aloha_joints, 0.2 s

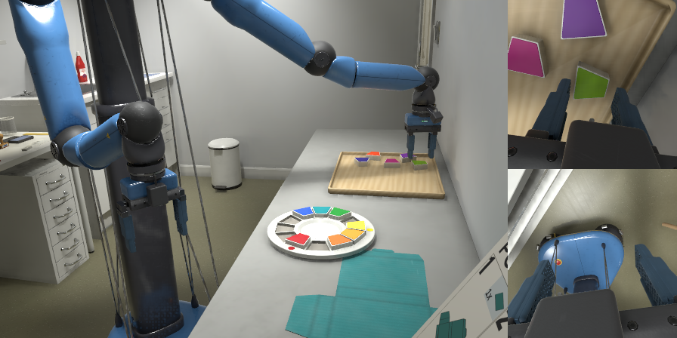R joints -12 4 110 0 -113 12, 439 -142 87, 0 0 -100, 0 -100 0, 94. L joints 59 46 36 0 -82 80, 386 727 50, 0 0 -100, 65 76 0, 49. Torso joints 735. Camera 1193 -393 474, -80 51 -32, 55 83 -6
[1.033, 0.806, 0.625, 0.004, -1.433, 1.400, 0.52, -0.202, 0.062, 1.914, 0.001, -1.975, 0.204, 1.00, 0.735]

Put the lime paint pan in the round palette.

[1.032, 0.811, 0.597, 0.004, -1.410, 1.407, 0.53, -0.202, 0.062, 1.914, 0.001, -1.975, 0.204, 1.00, 0.735]
